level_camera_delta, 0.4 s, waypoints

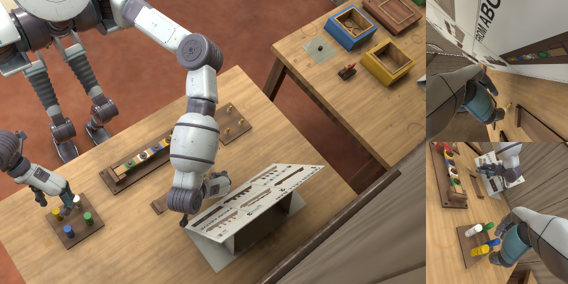R -307 1316 438, -1 95 -32, 97 -7 -23, 47, tips 21 24 153, 29 91 155, 6 92 154. L 184 1389 590, -7 71 71, -99 0 -10, 22, tips 22 -29 153, 23 -87 155, 8 -55 93. Base. Camera 1449, 12 88 46, 99 -14 0

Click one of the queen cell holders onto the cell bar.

R500499500500500500501t500500500i500501500 L498508512500501499499t500500500i500500500m500500500 B501500500
